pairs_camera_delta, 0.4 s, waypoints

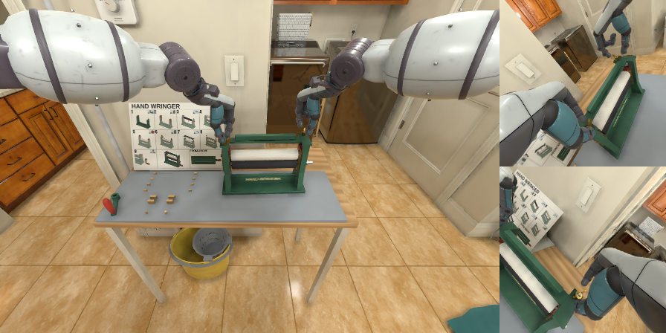R 194 -142 708, 0 79 62, -32 -58 75, 19, tips 21 30 153, 22 86 155, 9 54 92. L -86 -106 665, 1 79 61, -50 54 -68, 6, tips 32 -39 153, 24 -75 155, 9 -55 79. Base. Head -4 38. Camera 591, 0 -79 -62

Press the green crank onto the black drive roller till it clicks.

R: position x=+37 y=-20 z=-54 rotation rx=+0.0 ry=+0.0 rz=+0.2 grip=+1 thumb thumb_x=+0 thumb_y=-1 thumb_z=+0 index index_x=+0 index_y=-1 index_z=+0 middle middle_x=+0 middle_y=+0 middle_z=+0 | L: position x=-74 y=+4 z=-2 rotation rx=+0.1 ry=+0.0 rz=+0.2 grip=+25 thumb thumb_x=-9 thumb_y=+19 thumb_z=+0 index index_x=-3 index_y=-19 index_z=+0 middle middle_x=+0 middle_y=+2 middle_z=+8
